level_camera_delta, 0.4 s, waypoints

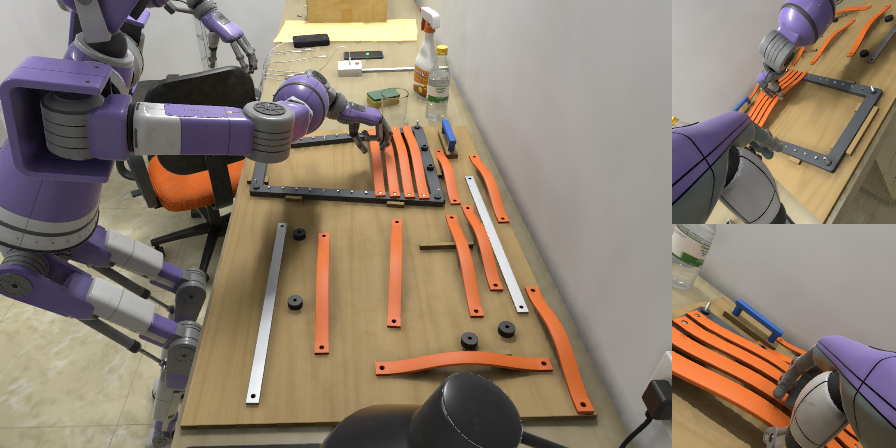R 76 636 1152, 24 97 -1, 97 -24 5, 29, tips 16 24 124, 24 68 125, 6 67 126, -10 36 64. L -297 494 1346, 0 100 0, -90 0 43, 96, tips 15 12 123, 21 -106 124, 4 -106 125, -13 -107 122. Base. Camera 1479, -2 61 79, 100 3 0

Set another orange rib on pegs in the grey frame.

R482470431500501504505t499499500i500503500m500504500r500503502 L500500500 B500500500
